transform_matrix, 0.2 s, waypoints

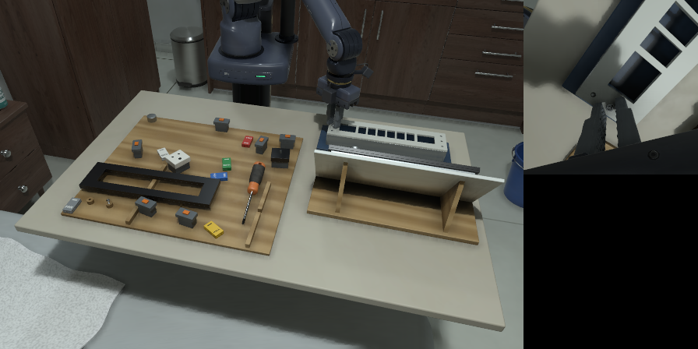R 474 336 65, 0 0 -100, 67 75 0, 14. Base. Camera 1493 271 715, -76 -10 -64, -14 99 0
matrix: -0.746 0.666 0.000 0.474 0.666 0.746 -0.003 0.336 -0.003 -0.002 -1.000 0.065; gripper: 0.014
base: 0.000 0.000 0.000

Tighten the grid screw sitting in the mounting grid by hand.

matrix: -0.967 0.255 0.001 0.473 0.255 0.967 -0.004 0.337 -0.002 -0.003 -1.000 0.065
